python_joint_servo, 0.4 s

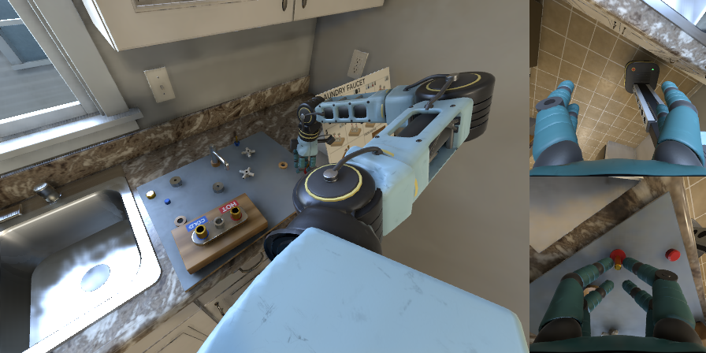R joints 68 122 -95 104 -84 65 36, 206 -605 48, 0 0 -100, -57 82 0, 11, tips 19 -13 131, 19 14 131, -19 14 131, -19 -14 131. L joints 4 120 21 117 -52 96 -56, 350 320 330, 0 0 -100, 0 -100 0, 112, tips 19 66 131, 19 -66 131, -19 -66 131, -19 66 131. Torso joints 780. Base. Head -63 47. Camera 87 -72 566, 31 -61 -73, -89 -45 0
right.servo_j([1.190, 2.129, -1.657, 1.812, -1.464, 1.128, 0.620])
right.gripper.move(0.011)
right.move_thumb(0.019, -0.013, 0.131)
right.move_index(0.019, 0.014, 0.131)
right.move_middle(-0.019, 0.014, 0.131)
right.move_ring(-0.019, -0.014, 0.131)
left.servo_j([0.070, 2.089, 0.363, 2.042, -0.910, 1.679, -0.983])
left.gripper.move(0.112)
left.move_thumb(0.019, 0.066, 0.131)
left.move_index(0.019, -0.066, 0.131)
left.move_middle(-0.019, -0.066, 0.131)
left.move_ring(-0.019, 0.066, 0.131)
torso.move(0.780)
base.move(0.000, 0.000, 0.000)
head.move(-1.099, 0.821)

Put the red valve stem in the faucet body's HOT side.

right.servo_j([1.190, 2.130, -1.657, 1.813, -1.464, 1.128, 0.618])
right.gripper.move(0.002)
right.move_thumb(0.019, -0.009, 0.131)
right.move_index(0.019, 0.010, 0.131)
right.move_middle(-0.019, 0.008, 0.131)
right.move_ring(-0.019, -0.006, 0.131)
